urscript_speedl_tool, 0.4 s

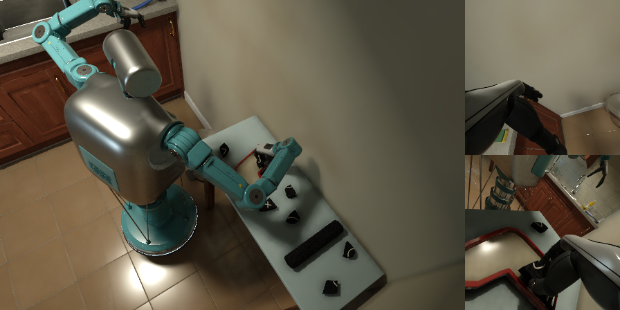R 208 1207 706, 0 100 0, -78 0 63, 21, tips 15 21 124, 15 70 125, 6 45 63. L -397 925 1206, 0 100 0, -58 0 -82, 96, tips 15 12 123, 21 -106 124, 4 -106 125. Base. Camera 2055, 5 86 52, 100 -6 0

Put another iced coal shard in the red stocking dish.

speedl(in_tool([-0.010, -0.012, 0.024, 0.00, 0.00, 0.00]), a=5) # right
rq_move(241) # right
set_thumb([-0.003, -0.006, 0.001]) # right
set_index([-0.002, 0.009, 0.003]) # right
set_middle([0.000, 0.000, 0.000]) # right
speedl(in_tool([0.000, 0.000, 0.000, 0.00, 0.00, 0.00]), a=5) # left
rq_move(0) # left
set_thumb([0.000, 0.000, 0.000]) # left
set_index([0.000, 0.000, 0.000]) # left
set_middle([0.000, 0.000, 0.000]) # left
set_base([0.000, 0.000, 0.000])
